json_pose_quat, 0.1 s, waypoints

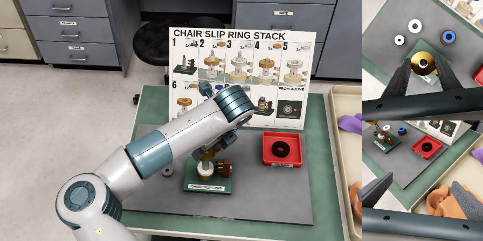R 637 28 191, 34 66 -67, 75 -62 -23, 128. L 645 447 150, 18 28 -94, 84 -54 0, 50. Camera 72 284 1013, 58 23 -78, 31 -95 -5
{"right": {"position": [0.637, 0.028, 0.191], "rotation": [0.264, -0.845, -0.345, -0.312], "gripper": 0.128}, "left": {"position": [0.645, 0.447, 0.150], "rotation": [0.080, -0.866, -0.471, -0.146], "gripper": 0.050}}

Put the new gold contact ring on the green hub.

{"left": {"position": [0.646, 0.447, 0.126], "gripper": 0.040}}
